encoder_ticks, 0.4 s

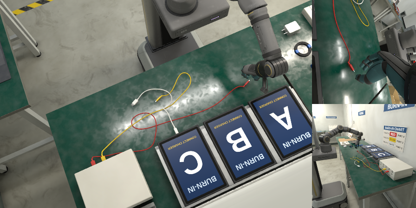R joints -36 62 -43 62 34 95 140, 505 113 844, 9 28 -95, -83 -51 -23, 22, tips 13 22 104, 20 57 105, 5 57 105. Torso joints 514. Base. Camera 878 -395 2081, -33 7 -94, 40 91 -7
1637,2757,1554,2756,2436,3124,3641,22,13,22,104,20,57,105,5,57,105,514,0,0,2048

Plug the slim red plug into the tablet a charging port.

1686,2839,1570,2642,2474,3193,3771,23,13,22,104,20,57,106,5,56,105,514,0,0,2048
